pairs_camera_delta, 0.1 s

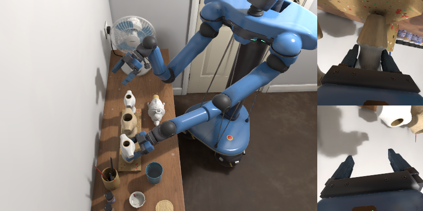R -197 -147 1232, -69 72 12, 58 64 -51, 94. L -149 222 1148, -86 50 4, 39 72 -57, 61. Camera 1141, 0 -62 -78

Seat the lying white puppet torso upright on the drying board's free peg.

R: position x=+0 y=+0 z=+0 | L: position x=+1 y=+3 z=+6 grip=-10
